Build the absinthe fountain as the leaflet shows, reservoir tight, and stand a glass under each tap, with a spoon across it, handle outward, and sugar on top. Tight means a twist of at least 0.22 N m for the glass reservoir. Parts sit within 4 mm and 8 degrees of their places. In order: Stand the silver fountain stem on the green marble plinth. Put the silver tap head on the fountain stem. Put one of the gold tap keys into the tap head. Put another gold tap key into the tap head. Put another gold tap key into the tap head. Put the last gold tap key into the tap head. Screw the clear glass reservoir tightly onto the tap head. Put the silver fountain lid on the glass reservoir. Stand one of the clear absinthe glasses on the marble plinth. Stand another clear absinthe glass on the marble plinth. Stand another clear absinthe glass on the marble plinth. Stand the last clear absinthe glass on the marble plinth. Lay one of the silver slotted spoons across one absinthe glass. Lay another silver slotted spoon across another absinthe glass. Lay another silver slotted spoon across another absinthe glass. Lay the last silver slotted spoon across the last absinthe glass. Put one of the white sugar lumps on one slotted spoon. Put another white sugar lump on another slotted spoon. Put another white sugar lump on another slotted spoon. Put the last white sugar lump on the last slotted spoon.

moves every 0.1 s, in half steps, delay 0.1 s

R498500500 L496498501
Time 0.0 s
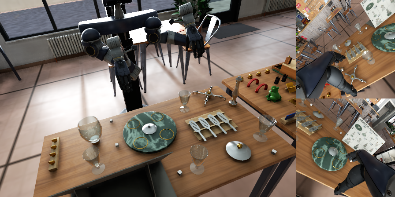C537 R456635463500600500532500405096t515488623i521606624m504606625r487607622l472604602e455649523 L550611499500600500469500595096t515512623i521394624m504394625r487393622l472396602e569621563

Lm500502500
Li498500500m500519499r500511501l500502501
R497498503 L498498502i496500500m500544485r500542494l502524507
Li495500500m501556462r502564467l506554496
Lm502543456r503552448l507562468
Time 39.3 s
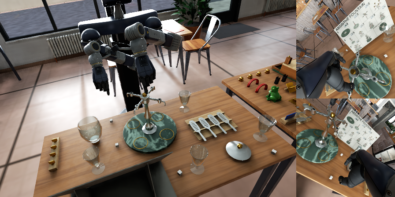C537 R426636451501600500533500406023t515520624i515572625m506543574r490540566l478539559e465625512 L483613423497599513469486594048t515496624i515411625m506457574r490460566l479461559e522591496

R419506466t501513497i502482496m500500497r500500498l501500498e482422426 L541484520490514500500e556504525
R421510464t500503500i500497500m500501500r501500500l501500500 L549490526487518499500
R422514461t501515497i502488497m500500499r500500498l500500499 L553496530485518499500
R422516459t500495501i499508502m500500502r500500501l500500501e446490420 L558498531484518499500
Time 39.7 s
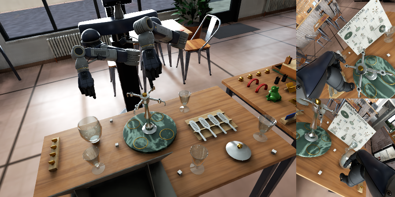C537 R409638443501600500533500406008t516529623i516561623m506543572r490540565l479539558e461609495 L491609427498600506479494598048t515496624i515411625m506457574r490460566l479461559e534592502

R424518459t499495501l500500501 L560500530484520499500e570534549
R424516461t499491502e439498433 L560500530484520499500
R424516461 L558496533484520499500
R424522461500500500500 L558502533485520499500e551542557
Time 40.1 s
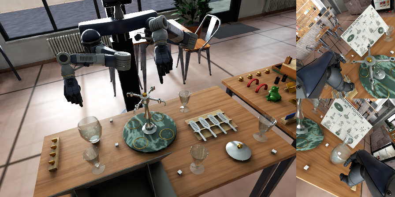C537 R392641434500600500533500406015t515526624i516568625m506543574r490540566l479539559e449607479 L504608433499600493493507600048t515496624i515411625m506457574r490460566l479461559e549599512

R426518459e435498453 L557498529484520499500
R428516458 L559504528484520501500
R427514456 L559506528484520501500
R426522459 L559518528484518503500
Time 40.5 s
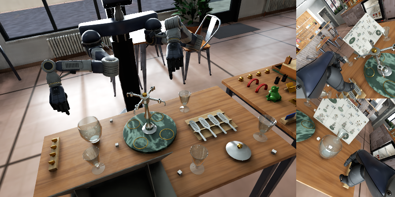C537 R376645424501600501534500406017t515524624i515569625m506543574r490540566l479539560e434607468 L517609438497598481509519598048t515496624i515411625m506457574r490460566l479461559e560608526

R424520461e428502470 L559518526482518504500
R429524464 L559522528482520504500
R438528470 L558524533484520503500
R452538477 L558526533485518505500
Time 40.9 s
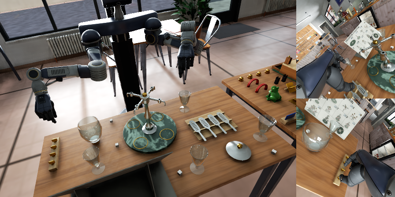C537 R360650415501600501534501406017t515524624i515569625m506543574r490540566l479539560e418608461 L530613444491595469522532592048t515496624i515411625m506457574r490460566l479461559e564622538

R463544481 L558524531483518506500
R472548485 L557524527485520505500
R479550488 L554522525485518505500e486534530
R486544491e484526503 L545518521486514503500
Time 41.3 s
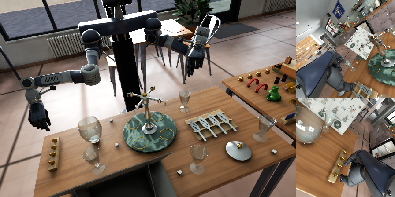C537 R351660411501600501534500406017t515524624i515569625m506543574r490540566l479539560e409613459 L542618449483590460533544584048t515496624i515411625m506457574r490460566l479461559e562635548

R491530496 L530512516492510502500
R494518499 L516508509496506501500
hold
hold
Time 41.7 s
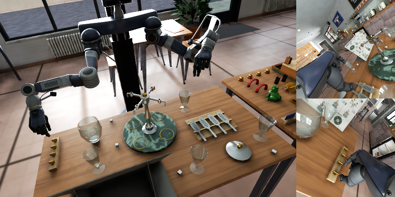C537 R349667409501600501533500406017t515524624i515569625m506543574r490540566l479539560e406617460 L549621452477587455538550578048t515496624i515411625m506457574r490460566l479461559e560639552

L498498502
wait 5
R498498502
hold
hold
hold
R500510502t501504499i500497499
